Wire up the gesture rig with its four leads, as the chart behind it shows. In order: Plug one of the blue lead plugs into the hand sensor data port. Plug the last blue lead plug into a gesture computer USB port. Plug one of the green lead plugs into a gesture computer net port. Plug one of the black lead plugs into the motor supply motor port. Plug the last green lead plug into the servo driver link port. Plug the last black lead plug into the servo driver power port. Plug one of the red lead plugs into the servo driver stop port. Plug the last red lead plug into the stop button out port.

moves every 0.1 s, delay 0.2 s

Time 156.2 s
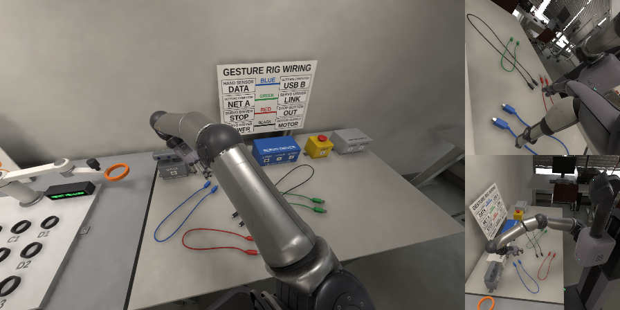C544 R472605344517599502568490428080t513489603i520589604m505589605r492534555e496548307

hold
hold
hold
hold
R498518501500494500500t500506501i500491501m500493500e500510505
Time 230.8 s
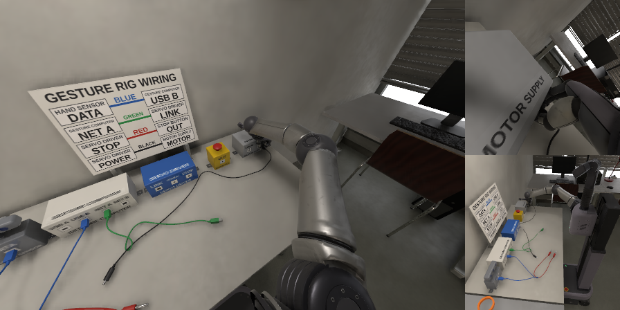C544 R540627402497600504586500551007t509530603i519549604m506549605r491534551e552564322

R492496507
R492496507
Rt508522490m497489494r500501498
R495497503
R498497499
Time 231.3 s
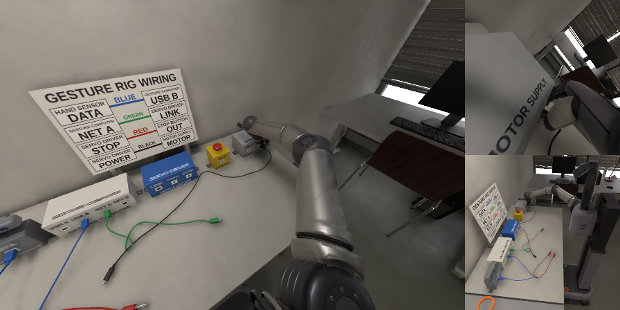C544 R539627403497600504586500551006t506530603i519548604m506549605r491535548e549564322

R500497497
R501497495
R501497496
Rt508521491i499489495r500501500
hold
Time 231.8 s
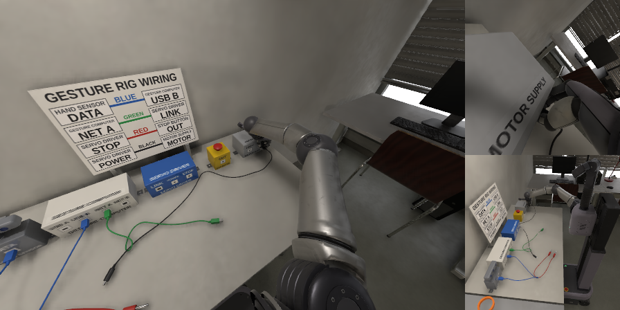C544 R540627401497600505586500551006t507531603i519549605m504549605r491536547e552563321

Rt506520491i498488495
hold
hold
R500498500t507530484i498483492m500484491
R499498501t505524488i499486494m500487493
Rt502508497i499496498m499496498
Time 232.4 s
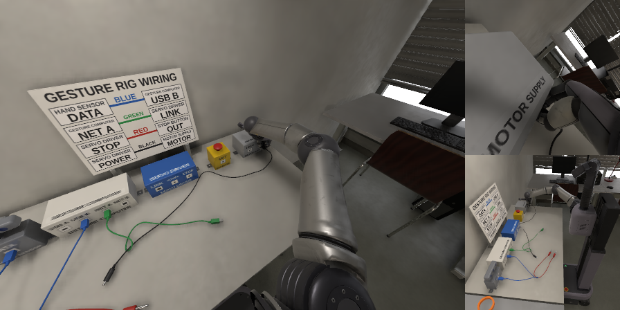C544 R540627401497600504586501551006t508531603i519549605m504549605r491537547e553563321

Rt501498500i498502500m499501500
Rt501497500i499503500m500503500
Rt501497500i500504500m500504500
Rt501497500i499505500m500504500
Rt504492501i500508501m500508500r500499504
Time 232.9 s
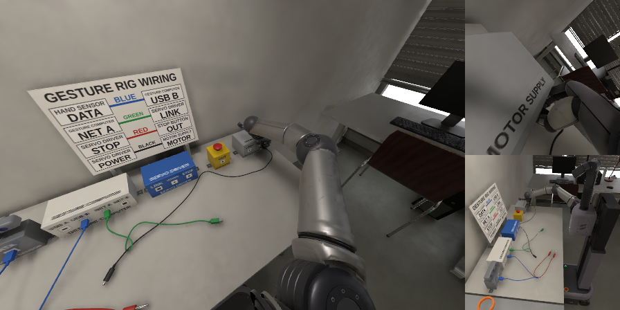C544 R539627402497600505586500551011t507528602i519551604m504551605r491537547e552563321

Rt505492502i500507501m501507500r500497505
Ri501504501r500498506
Rr500499504
R500498499r500500503
R500495498m501500500r500500502
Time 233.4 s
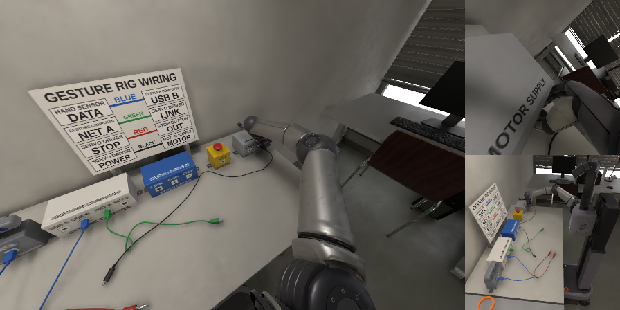C544 R539627402497600505586500551028t511519604i519559605m504559605r491534552e552563321

R501491497
R502486496
R504482493
R510477483
R516474472
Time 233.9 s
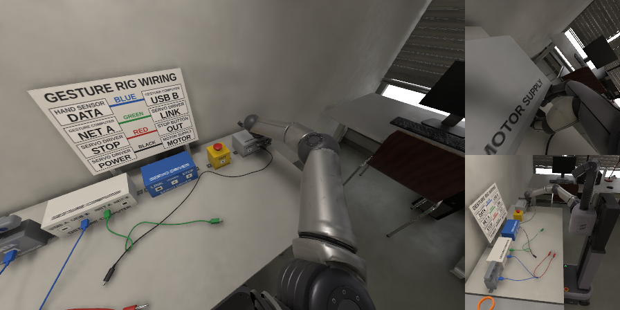C544 R540625401497600505586500551029t512518604i520560606m506560605r491534555e553562321

R521476462
R522482459
R515490469
R507496483
R502499494
